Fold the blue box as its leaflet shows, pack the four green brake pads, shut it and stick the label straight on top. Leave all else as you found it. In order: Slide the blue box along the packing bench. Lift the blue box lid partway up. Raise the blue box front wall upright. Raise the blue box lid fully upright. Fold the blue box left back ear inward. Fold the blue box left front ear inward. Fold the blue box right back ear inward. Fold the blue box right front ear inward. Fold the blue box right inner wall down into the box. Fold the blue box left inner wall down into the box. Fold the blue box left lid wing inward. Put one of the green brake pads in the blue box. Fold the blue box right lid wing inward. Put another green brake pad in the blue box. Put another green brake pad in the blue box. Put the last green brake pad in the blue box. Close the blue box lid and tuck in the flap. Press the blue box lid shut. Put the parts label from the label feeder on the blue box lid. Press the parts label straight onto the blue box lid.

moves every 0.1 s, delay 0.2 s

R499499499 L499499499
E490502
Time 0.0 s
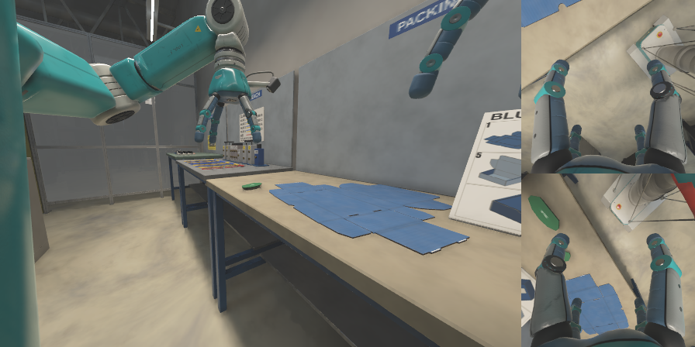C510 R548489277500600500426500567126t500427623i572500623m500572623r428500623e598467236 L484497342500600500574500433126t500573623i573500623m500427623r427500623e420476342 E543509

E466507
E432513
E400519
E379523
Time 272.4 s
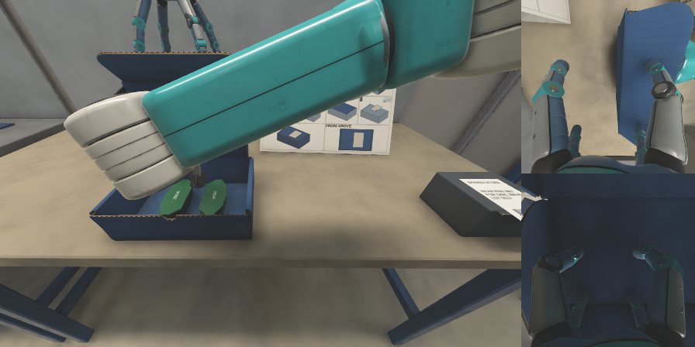C537 R474529334497520598429431512090t500448623i552500623m500552623r448500623e543492289 L464504344501600500571500430126t500572623i573500623m500427623r428500623e414461293 E500536

L501510494t500504499r497500499
L500509496
Lt500498501
Lt500497501
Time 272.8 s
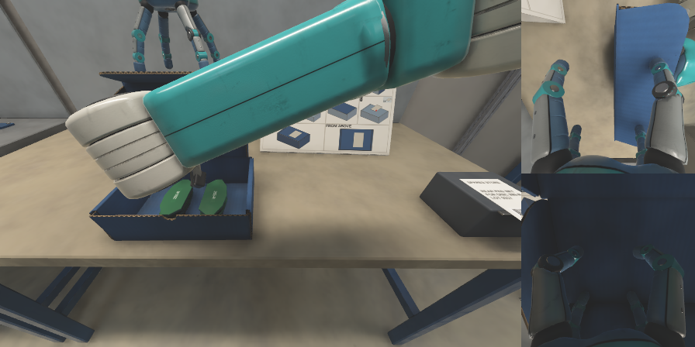C537 R474529334497520598429431512090t500448623i552500623m500552624r448500623e543492289 L464508342501600500571500429126t500576622i573500623m500427623r427500623e412463293 E500536

Lt500497501
Lt500497501
R501499493496498500500m500499499e504496503 Lr499500500
R501500477490494500500 Lt500497501e499498499
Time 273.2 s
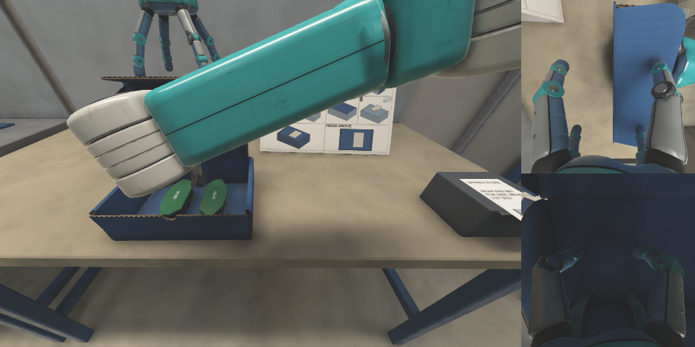C537 R474529334497520598429431512090t500448623i552500623m500552624r448500623e543492289 L464509342501600500571499429126t500575622i573500623m500427623r426500622e411464293 E500536

R500501467486492499500 Lr501500501
R501501466485493499500m500501500 Lt500496502
R501501471484494498500r500500499 Lr503500501
R501502478483495498500e509496503 Lt500496502
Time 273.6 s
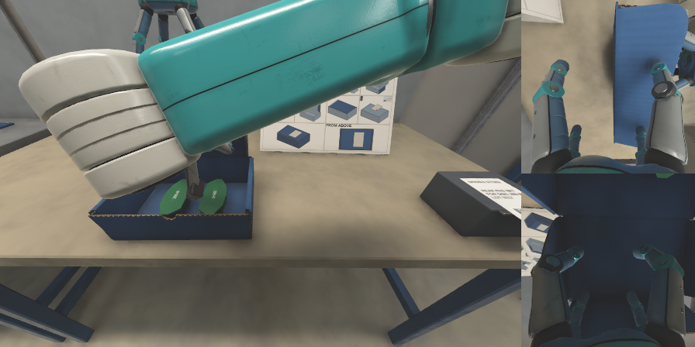C537 R474530324489535593427434517089t500448623i552500623m500551623r448500624e547490291 L464509341501600499571499429126t500574622i573500623m500427623r424500622e411463293 E500536

R502503481483497498500 Lr504500501
R503502482483497497500
R505502482484496496500 Lt500496501
R508502484485495495500 L500501500r504500501
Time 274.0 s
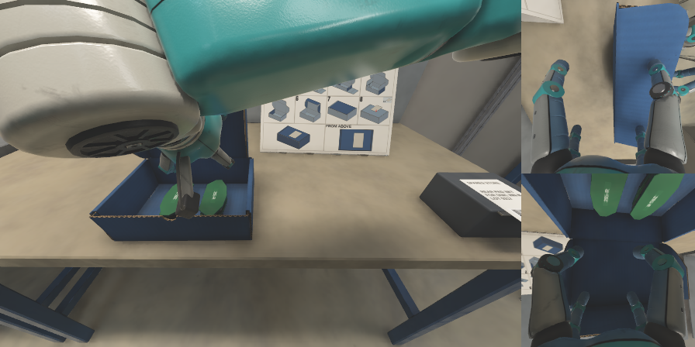C537 R475532314485558580423442528090t500448623i552500623m500552623r448500623e551490292 L464509342501600499571499430126t500573623i573500623m500427623r426500622e411463292 E500536

R515503488486494494500 Lr504500502
R522503491487492492500
R526503493488491491500
R526502493488491490500 Lr504500502
